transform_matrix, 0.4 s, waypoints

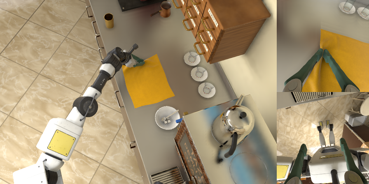R 473 34 283, -36 1 -93, 0 -100 -1, 124. L 777 838 18, 64 7 -77, 12 -99 1, 2. Camera 473 -31 1591, 13 39 -91, 95 -31 0
right matrix: 0.933 -0.004 -0.360 0.473 -0.001 -1.000 0.007 0.034 -0.360 -0.006 -0.933 0.283; gripper: 0.124
left matrix: 0.760 0.125 0.638 0.777 0.102 -0.992 0.073 0.838 0.642 0.009 -0.767 0.018; gripper: 0.002

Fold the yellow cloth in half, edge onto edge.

right matrix: 0.933 -0.004 -0.360 0.474 -0.001 -1.000 0.006 0.035 -0.360 -0.005 -0.933 0.282
left matrix: 0.762 0.126 0.635 0.777 0.102 -0.992 0.075 0.839 0.639 0.008 -0.769 0.014; gripper: 0.000
